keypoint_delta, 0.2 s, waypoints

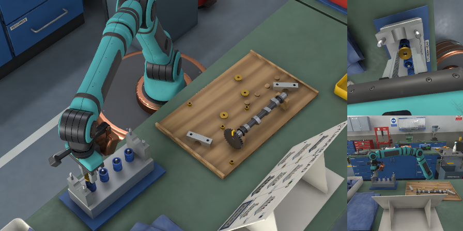R -279 1393 949, 0 100 0, -71 0 71, 28. Camera 1533, -2 77 64, 100 2 0

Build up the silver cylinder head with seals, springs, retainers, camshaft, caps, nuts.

R500513500481500519520500480
